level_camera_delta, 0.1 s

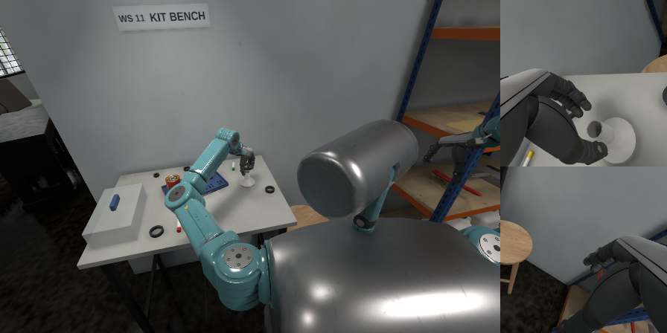R 570 393 573, 0 100 0, -7 0 100, 96, tips 15 -12 123, 21 106 124, 4 106 125. L -37 538 831, 0 100 1, -44 1 -90, 48, tips 15 -16 125, 24 -78 125, 6 -79 126. Base. Camera 616, -2 53 85, 100 4 0

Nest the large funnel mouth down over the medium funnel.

R500500500 L500508499500500500501t500500500i500500500m500500500 B500500500
